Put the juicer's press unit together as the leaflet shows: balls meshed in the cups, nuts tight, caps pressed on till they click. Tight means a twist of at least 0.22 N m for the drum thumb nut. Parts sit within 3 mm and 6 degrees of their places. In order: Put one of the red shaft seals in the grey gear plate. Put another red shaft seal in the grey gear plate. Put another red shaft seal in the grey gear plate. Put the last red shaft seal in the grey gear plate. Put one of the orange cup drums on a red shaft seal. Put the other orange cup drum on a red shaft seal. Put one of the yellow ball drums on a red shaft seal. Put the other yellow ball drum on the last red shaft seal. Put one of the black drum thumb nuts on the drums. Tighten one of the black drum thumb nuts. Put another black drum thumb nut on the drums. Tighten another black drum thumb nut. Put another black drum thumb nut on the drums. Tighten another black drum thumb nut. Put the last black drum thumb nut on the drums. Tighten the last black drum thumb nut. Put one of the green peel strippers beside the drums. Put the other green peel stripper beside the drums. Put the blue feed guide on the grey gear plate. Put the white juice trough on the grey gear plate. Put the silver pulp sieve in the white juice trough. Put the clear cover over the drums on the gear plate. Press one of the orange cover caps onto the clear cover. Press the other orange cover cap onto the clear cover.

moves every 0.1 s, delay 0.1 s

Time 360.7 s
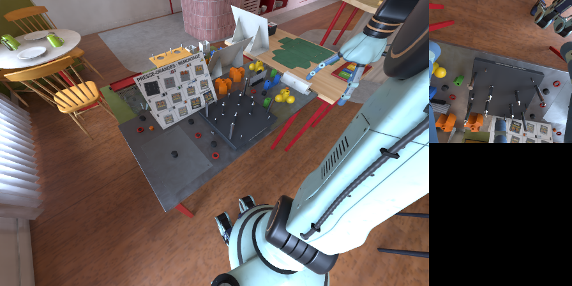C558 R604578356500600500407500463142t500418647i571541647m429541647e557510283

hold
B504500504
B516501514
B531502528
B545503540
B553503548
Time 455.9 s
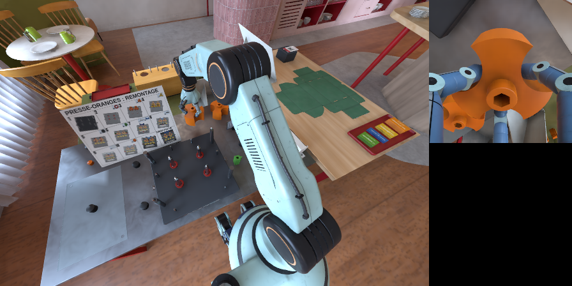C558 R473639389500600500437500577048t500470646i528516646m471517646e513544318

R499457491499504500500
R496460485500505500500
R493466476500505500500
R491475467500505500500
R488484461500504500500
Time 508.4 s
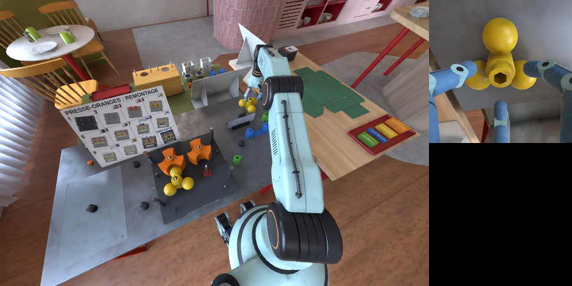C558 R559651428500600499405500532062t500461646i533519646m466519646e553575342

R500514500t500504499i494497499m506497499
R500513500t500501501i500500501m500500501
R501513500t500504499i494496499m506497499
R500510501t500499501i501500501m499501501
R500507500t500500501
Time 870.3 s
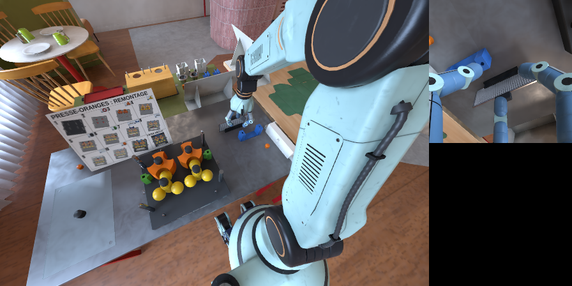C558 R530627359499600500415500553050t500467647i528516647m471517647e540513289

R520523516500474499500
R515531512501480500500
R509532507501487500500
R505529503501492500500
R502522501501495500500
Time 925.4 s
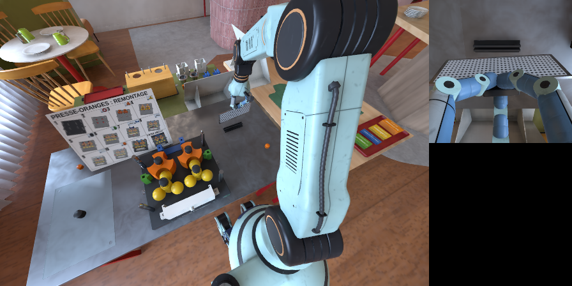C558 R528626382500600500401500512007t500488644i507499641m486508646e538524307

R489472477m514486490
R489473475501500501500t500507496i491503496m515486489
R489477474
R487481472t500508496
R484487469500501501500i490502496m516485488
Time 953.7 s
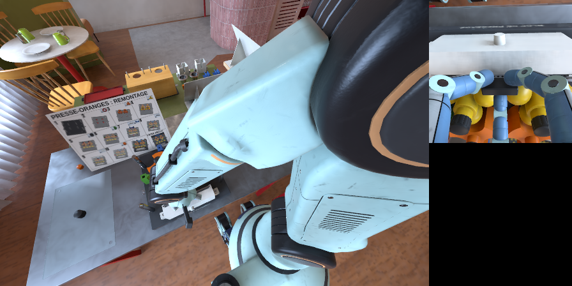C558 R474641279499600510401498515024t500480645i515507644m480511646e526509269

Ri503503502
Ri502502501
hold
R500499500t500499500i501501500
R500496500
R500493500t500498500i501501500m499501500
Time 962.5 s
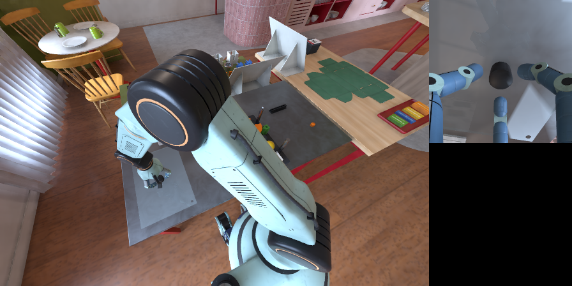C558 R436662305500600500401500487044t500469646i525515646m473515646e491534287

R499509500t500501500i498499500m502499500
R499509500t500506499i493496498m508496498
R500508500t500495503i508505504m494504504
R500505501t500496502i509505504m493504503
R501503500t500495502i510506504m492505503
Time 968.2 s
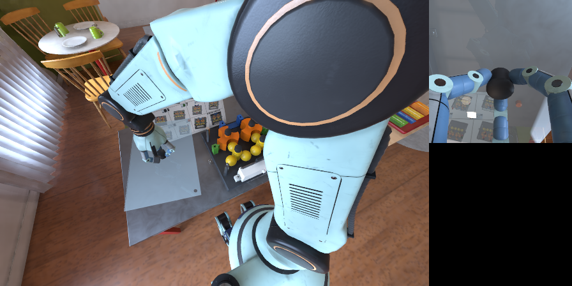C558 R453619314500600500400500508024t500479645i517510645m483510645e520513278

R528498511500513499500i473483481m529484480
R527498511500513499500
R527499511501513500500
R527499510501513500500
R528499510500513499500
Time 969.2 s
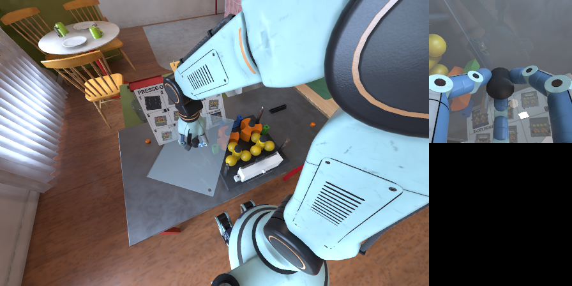C558 R484618326500600500417500555024t500479645i517510645m483511645e535508274

R527498512500513500500
R528498512501513500500
R528498512501513499500
R527498511500513499500t500523488i472485481m528484481
R527499511500513500500
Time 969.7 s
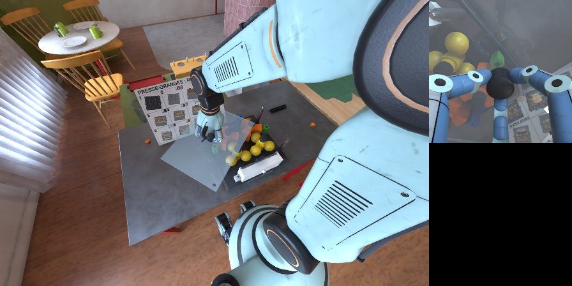C558 R499618332500600500433500574024t500479645i517510645m483511645e539507272

R528499511500513500500
R529499511500513499500
R528499512500513499500
R527498512500513499500
R527498512500513499500
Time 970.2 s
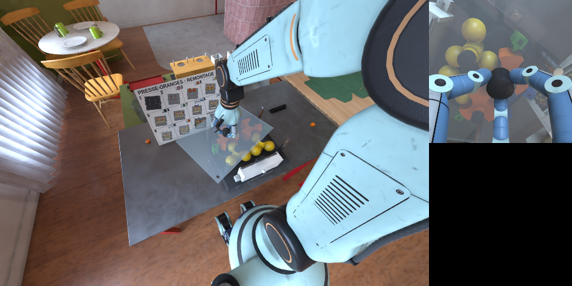C558 R515618338500600500454500589024t500480645i517510645m483511645e541507271

R528499512501513499500
R528499511501512500500t500522488i473484482m527484481
R525500510500511500500
R522503509500509499500
R519505507500507499500
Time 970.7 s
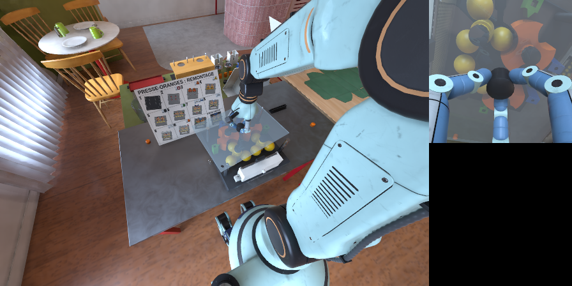C558 R530619344499600500476500597024t500480645i517510645m483510645e542507274

R517506506500505500500
R514506505501504500500
R510505503
R507504502500501499500
R504502501500501499500
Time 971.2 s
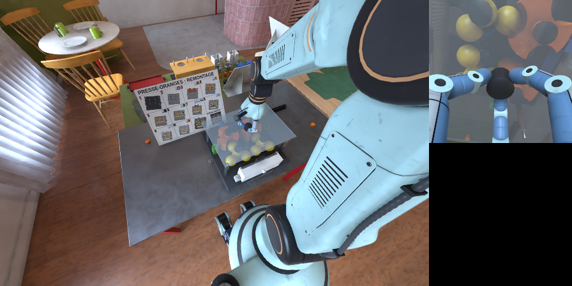C558 R538623347500600500485500599024t500480645i517510645m483510645e543508277

R502500501
R501499500
hold
hold
R500499499
R500500498500500501500
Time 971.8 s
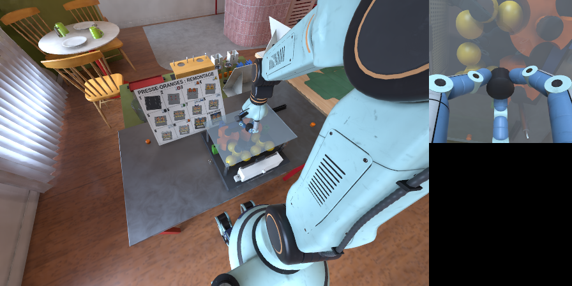C558 R540624348500600500486500599024t500480645i517510645m483510645e543509278

R499500498
R499500499
hold
hold
hold
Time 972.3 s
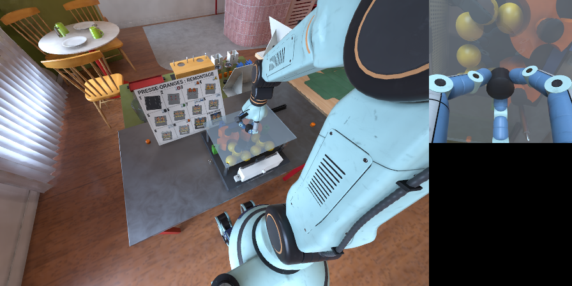C558 R539625347500600500486500599024t500480645i517510645m483510645e543509278

R500499500
R500500500
R500500500
R500500500
R500500500
R500500500
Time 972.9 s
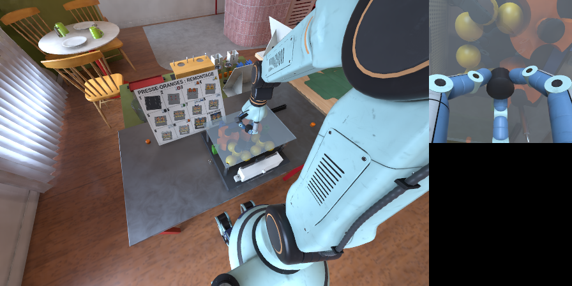C558 R539625347500600500486500599024t500480645i517510645m483510645e543509279

R500500499
R500500499
R500500500
R500500500
R500500500
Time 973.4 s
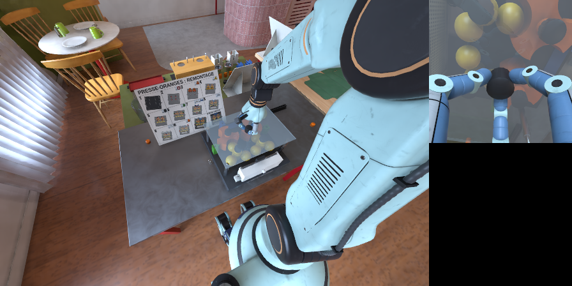C558 R539626347500600500486500599024t500480645i517510645m483510645e543509279

R500500499
R500500499i473485481m527485481
R499500499
R500500500
R500500500
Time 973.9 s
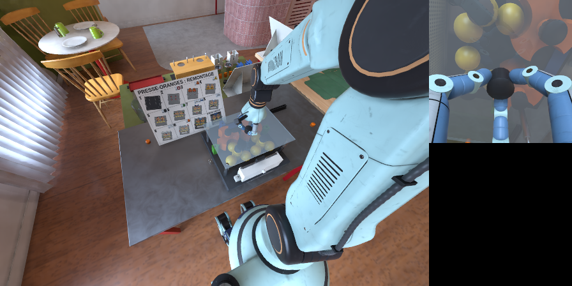C558 R539627347500600500486500599024t500480645i517510645m483511645e543509280

R500500500
R501501499
R501501499
R500501500
R500501500
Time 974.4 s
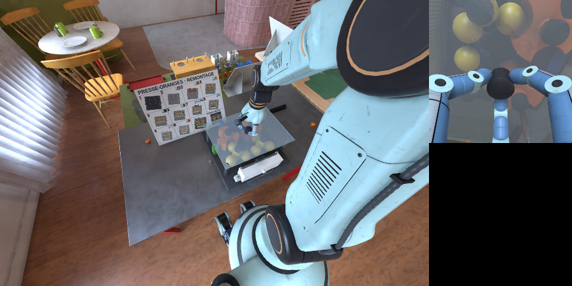C558 R539628347500600500486500599024t500480645i517510645m483511645e543509280

R500501500
hold
R500500500
R500501500
hold
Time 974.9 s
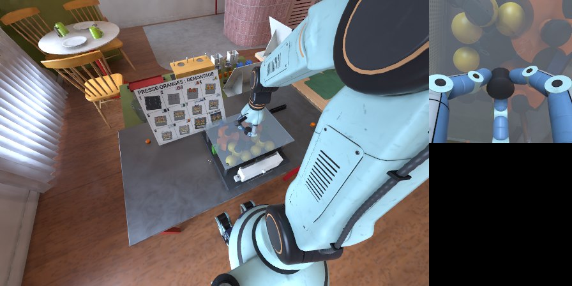C558 R539630347500600500486500599024t500480645i517510645m483510645e543510281

R500499499
R500499499
R500500499
R500501500
hold
hold
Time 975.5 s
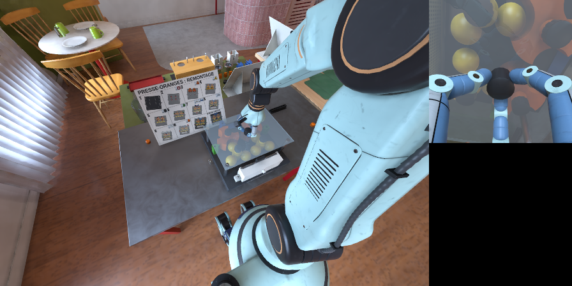C558 R539631347500600500486500599024t500480645i517510645m483510645e542510282

Ri473484481m528486482
hold
hold
R500500499t500511495i485491492m515492492
Rt500499500i499500500m500499500
Rt500498500i502501500m498501500
R500501500t500498500
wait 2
Rt500494501i506503501m494503501
Rt500493501i508504501m492504501
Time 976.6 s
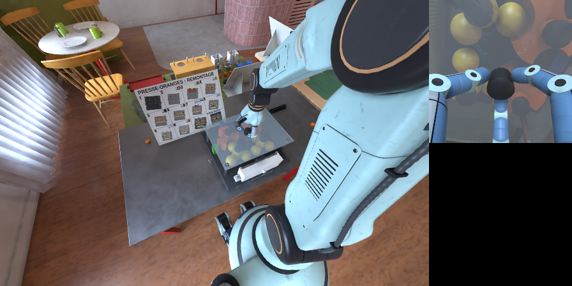C558 R539631347500600500486500599030t500477645i520512645m480512645e542510282

hold
Rt500497501i503502501
Rm499500500
Rt500499500
Rt500499500
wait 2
R500497500
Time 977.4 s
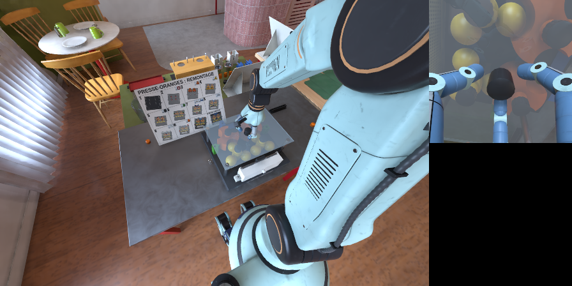C558 R539631347500600500486500599046t500469647i527516647m473516646e542510282

R500494500
R500491499
R500489499
R500486500
R500485500
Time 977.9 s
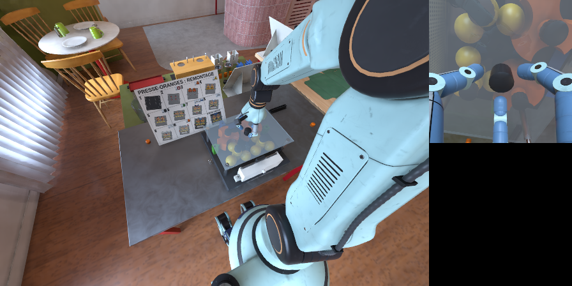C558 R539626347500600500486500599046t500469647i527516647m473516646e543509280

R500490500
hold
hold
hold
R515491506
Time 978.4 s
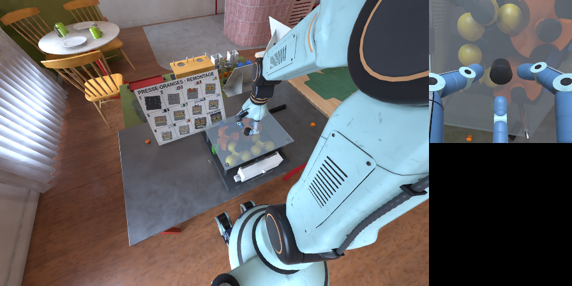C558 R539623347500600500486500599046t500469647i527516647m473516646e543508277

R531484512
R540487514
R542494515
R543500516
R543504516
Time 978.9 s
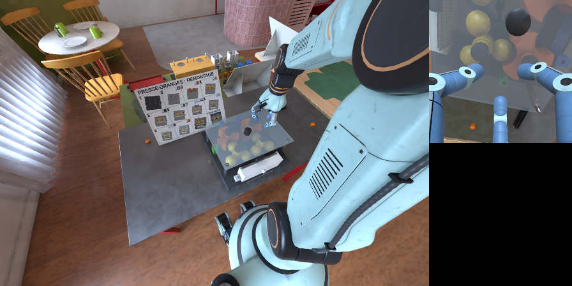C558 R557618354499600500486500599046t500469647i527516647m473515646e545509280

R544504516
R543503515t500501500i498499500m501500500
R544503515i499499500
R544503515
R543504515
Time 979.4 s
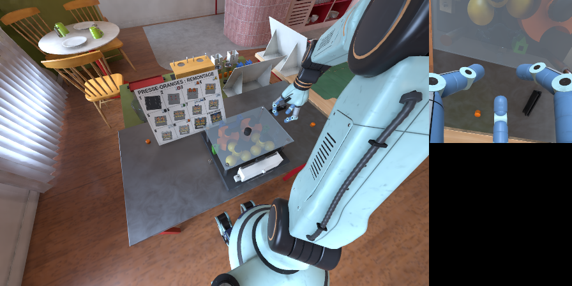C558 R582619362499600500486500599044t500470647i526515647m474515646e553513291

R543505515
R541506515
R540508515m500499500
R539511515
R538513515
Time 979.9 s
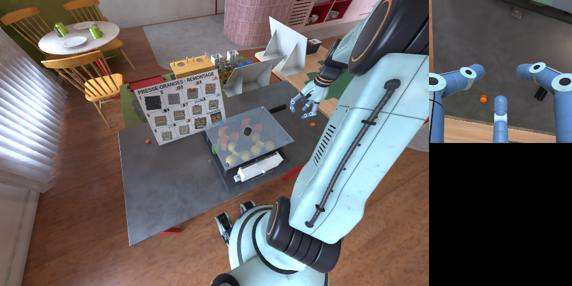C558 R605623370499600500485500599044t500470647i526515647m474515646e565521302

R538515515
R538517515
R539518516
R539519515i499499500
R539519515t500501500i499500500m501500500
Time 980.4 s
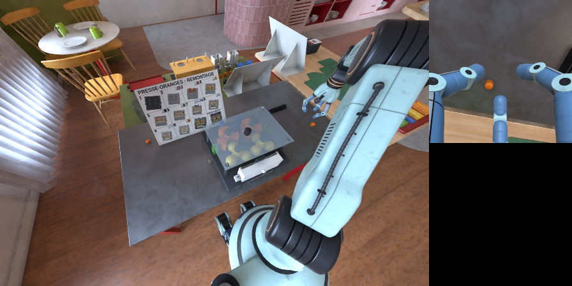C558 R626632378499600500485500599044t500470647i526515647m474515646e578534312

R539519516
R538521516
R535523514
R529530513
R522536510
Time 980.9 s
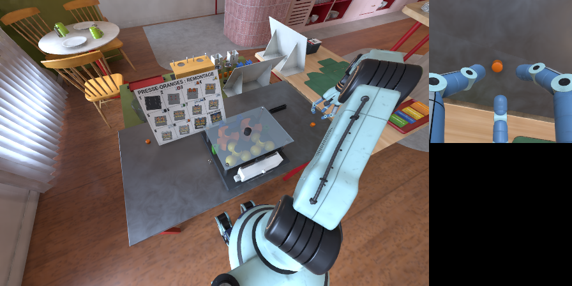C558 R646643386499600500486500599042t500471647i525515647m475515646e593553321

R513536506
R506532503
R502524502
R501518501
R501510500
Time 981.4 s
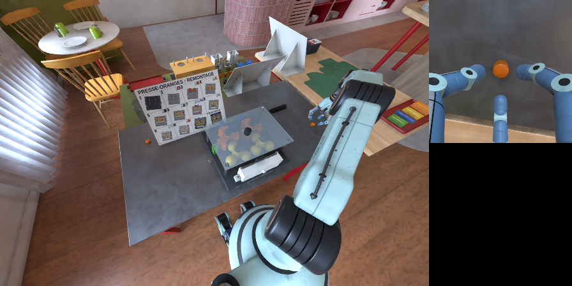C558 R652660388499600500486500599042t500471646i525515647m475515646e600569325

hold
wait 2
Ri499499500
R500502500i500499500m501500500
R500504500i499499500
R500505500t500505499i494497498m505497499
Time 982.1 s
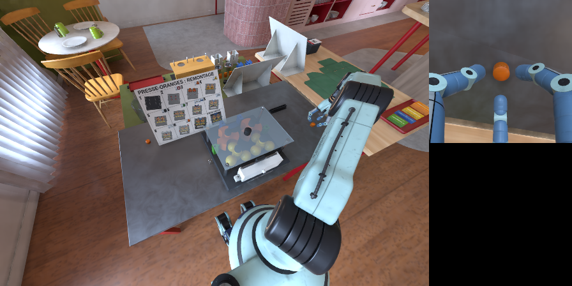C558 R652662388500600500486500599042t500471647i524514647m475515646e600570325

R500505500t500501500i499500500m500499500
R500505501t500505499i493496498m506496498
R501505501t500501500i499499500m502499500
R501505500t500500501i502501501m500500501
R500506499t500499500i503501501m499501501
